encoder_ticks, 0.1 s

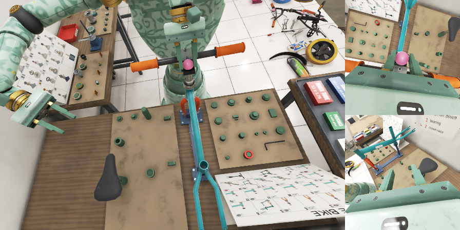R joints 67 82 -62 84 164 -73 -56, 513 -414 363, 43 75 -50, 87 -49 0, 45. L joints 111 11 -86 125 120 -125 157, 384 1 399, 50 1 -86, 1 -100 0, 34. Torso joints 320. Base. Camera 746 -36 787, -44 -7 -90, 10 99 -13
2812,2976,1338,3000,3909,1216,1410,45,3306,2176,1069,3474,3416,625,3830,34,320,0,0,2048

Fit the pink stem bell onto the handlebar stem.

2812,2976,1339,2999,3909,1215,1410,45,3303,2174,1066,3474,3413,626,3831,1,320,0,0,2048
